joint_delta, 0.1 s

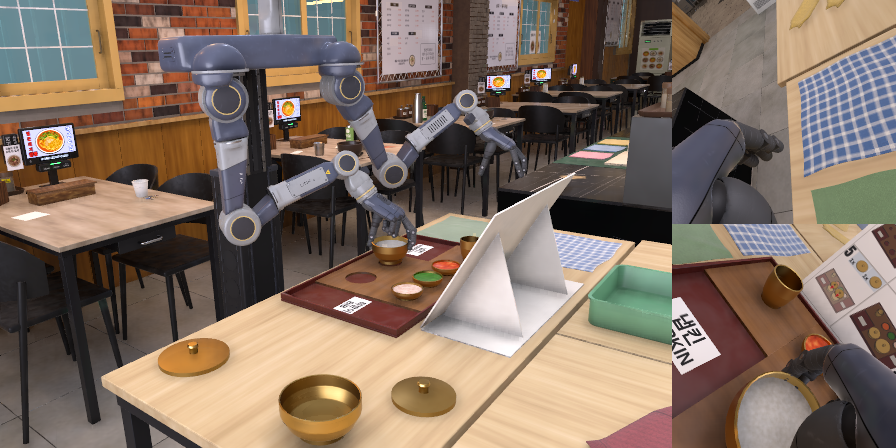R joints -60 6 -1 103 -20 -78 34, 320 109 65, 0 1 -100, 90 43 0, 90, tips 15 -7 125, 24 98 125, 6 99 125, -10 43 56, -22 42 51. L joints 67 35 -15 93 27 -92 -22, 408 551 183, 0 0 -100, -94 -35 0, 96, tips 15 12 123, 21 -106 124, 4 -106 125, -13 -107 122, -28 -104 102. Torso joints 634. Base. Camera 1167 -1057 547, -64 72 -28, 75 66 -4

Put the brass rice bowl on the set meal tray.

R499494498497496508505485t500532503i498481502m500482499r500500500l500500500 B500500500
